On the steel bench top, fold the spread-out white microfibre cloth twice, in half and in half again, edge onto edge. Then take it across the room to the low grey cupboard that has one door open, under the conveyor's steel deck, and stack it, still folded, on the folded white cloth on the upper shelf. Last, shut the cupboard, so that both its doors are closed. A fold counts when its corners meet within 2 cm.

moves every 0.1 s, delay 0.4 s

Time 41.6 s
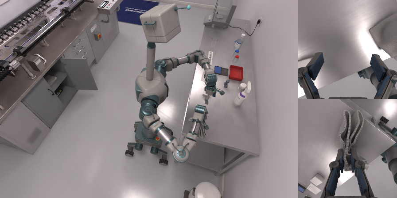C554 R599791403529595508409530471012e544759331 L622784450520596480429500430094e603745538

R502477488
R500492496
hold
hold
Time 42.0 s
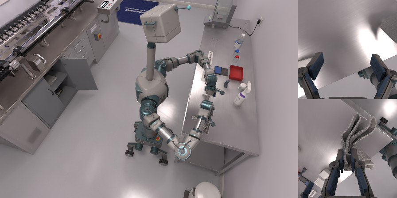C554 R603774399528596508409530471012e547751332 L623784450520596480429500430094e603745538

hold
hold
hold
hold
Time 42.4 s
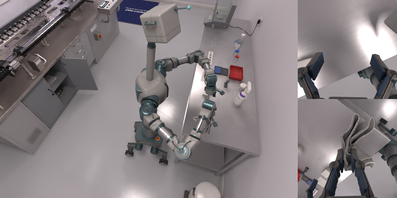C554 R603770397528596508409530471012e546748332 L623784450520596480429500430094e603745538

hold
hold
hold
hold
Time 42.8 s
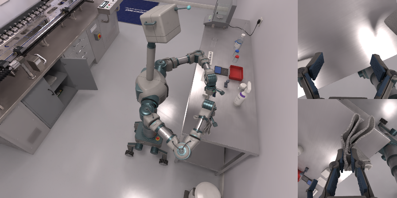C554 R603770397529595508409530471012e546748332 L622784449520596480429500430094e603745538

hold
hold
hold
hold
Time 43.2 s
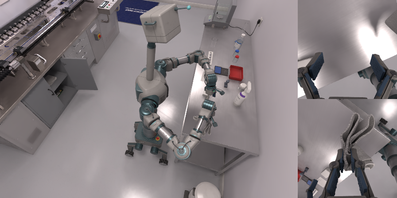C554 R603770397529595508409530471012e546748332 L622784450520596480429500430094e603745538

hold
hold
hold
hold
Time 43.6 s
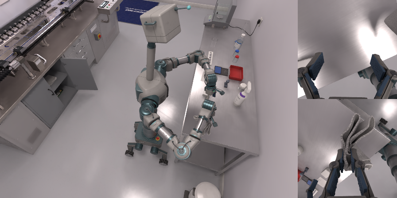C554 R603770397529595508409530471012e546748332 L622784450520596480429500430094e603745538

B499500499
B493500494
R498498501 B480500484
B467499472
B456499462
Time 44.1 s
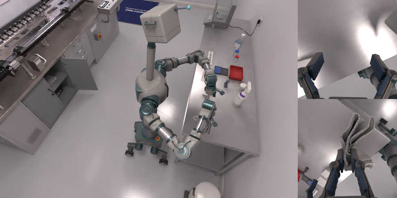C554 R603770397529595508409530471012e546748332 L622784450520596480429500430094e603745538

B447500455
B441501451
B439501449
B442501451
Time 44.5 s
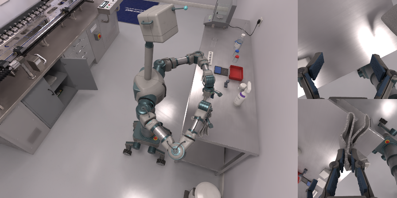C554 R597771395528596507408529474012e532748332 L618784447519596479427499432094e598745535

B448501456
B456500463
B467500472
B481500483
